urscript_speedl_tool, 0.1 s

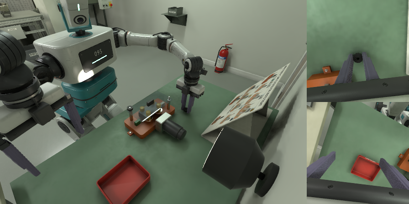R -254 353 239, 0 100 0, 45 0 89, 128. L 170 554 610, 0 100 0, 71 0 -71, 26. Base. Camera 575, -1 64 77, 100 1 0

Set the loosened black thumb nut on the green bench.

speedl(in_tool([0.000, 0.000, 0.000, 0.00, 0.00, 0.00]), a=5) # right
rq_move(0) # right
speedl(in_tool([0.000, 0.000, 0.004, 0.00, 0.00, 0.00]), a=5) # left
rq_move(222) # left
set_base([0.000, 0.000, 0.00])
